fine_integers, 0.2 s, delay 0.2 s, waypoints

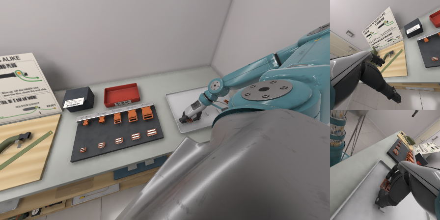R 237 -396 2, 0 0 -100, 55 84 0, 23, tips 16 21 107, 17 73 107, 6 43 74. L 462 226 227, 0 0 -100, -100 0 0, 96, tips 15 12 123, 21 -106 124, 4 -106 125. Base. Head -49 52. Camera 111 -57 526, 41 -47 -78, -75 -66 0
23710,-39563,206,8970,30084,1,2259,1615,2054,10652,1652,7290,10746,609,4336,7442,46239,22634,22682,22215,-22213,-1,9600,1517,1199,12309,2119,-10566,12424,410,-10620,12530,0,0,0,-8504,8993

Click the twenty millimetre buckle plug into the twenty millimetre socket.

23677,-39515,101,8969,30095,6,2241,1614,2029,10660,1618,7302,10747,608,4314,7397,46239,22633,22682,22214,-22214,-1,9600,1517,1199,12309,2119,-10566,12424,410,-10620,12530,0,1,0,-8468,8985
